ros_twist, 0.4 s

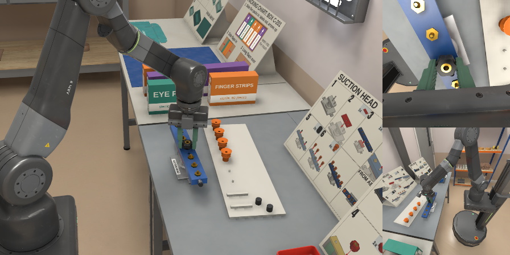R 505 199 88, 0 0 -100, 95 -31 0, 30. Base. Camera 226 -861 809, 22 83 -52, 97 -24 4

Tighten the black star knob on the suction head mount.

twist: {linear: {x: 0.000, y: 0.002, z: -0.001}, angular: {x: 0.00, y: 0.00, z: 0.06}}
gripper: {position: 0.046}
cmd_vel: {linear: {x: 0.000, y: 0.000}, angular: {z: 0.000}}
